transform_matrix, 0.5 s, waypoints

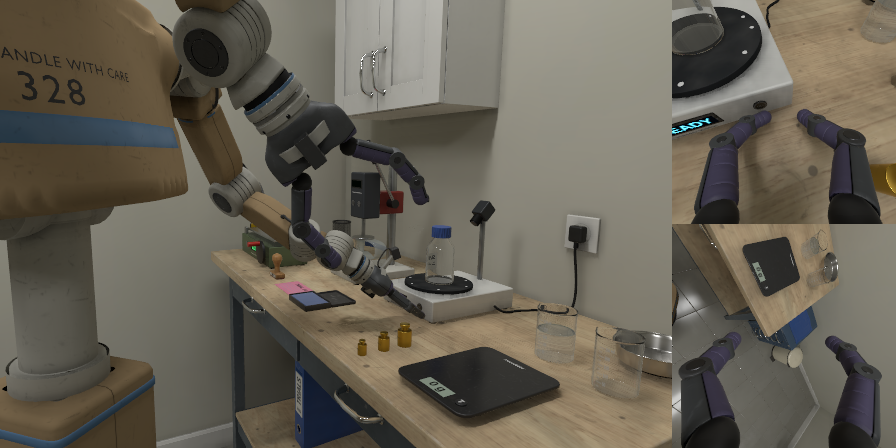R 451 12 306, 48 48 -74, 77 18 61, 99, tips 0 -58 146, 0 57 147. L 436 539 35, 70 38 -61, 48 -88 0, 29, tips 0 23 146, 0 -22 147. Camera 558 -469 380, -29 94 -15, 95 30 1
right matrix: -0.426 0.769 0.476 0.451 0.861 0.182 0.475 0.012 0.279 0.612 -0.740 0.306; gripper: 0.099; thumb: 0.000 -0.058 0.146; index: 0.000 0.057 0.147
left matrix: 0.534 0.477 0.698 0.436 0.290 -0.879 0.379 0.539 0.794 0.000 -0.608 0.035; gripper: 0.029; thumb: 0.000 0.023 0.146; index: 0.000 -0.022 0.147

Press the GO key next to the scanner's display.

right matrix: -0.426 0.769 0.477 0.451 0.861 0.182 0.475 0.011 0.279 0.613 -0.740 0.306; gripper: 0.100; thumb: 0.000 -0.059 0.146; index: 0.000 0.058 0.147
left matrix: 0.529 0.475 0.703 0.444 0.287 -0.880 0.379 0.548 0.798 0.001 -0.602 0.033; gripper: 0.030; thumb: 0.000 0.024 0.146; index: 0.000 -0.023 0.146
